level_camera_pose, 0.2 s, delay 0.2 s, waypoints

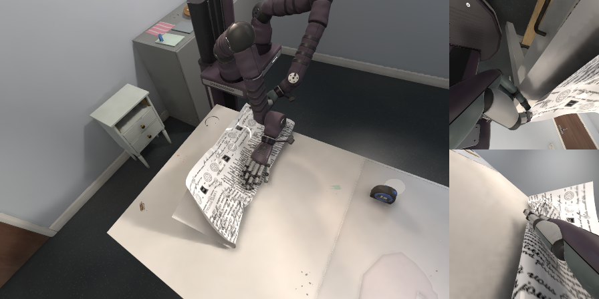R 48 896 477, -16 95 -27, -48 -31 -82, 32, tips 61 118 83, 27 159 110, 5 170 116, -18 161 111, -41 136 96. L 32 817 815, -92 -12 -38, 18 -98 -12, 0, tips 12 -34 140, 16 -42 141, 7 -38 65, -9 -36 58, -23 -35 52. Camera 1754, -11 81 57, 99 13 0
R512724369484595473452469418032t500500500i500500500m500500500r500500500l500500500 L508704454408488462518402488000t500500500i500500500m500500500r500500500l500500500

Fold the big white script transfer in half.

R511724364484595472452468418030m499500500r499500500 L508704454409488461518402487000t504488496i501509495l500500501
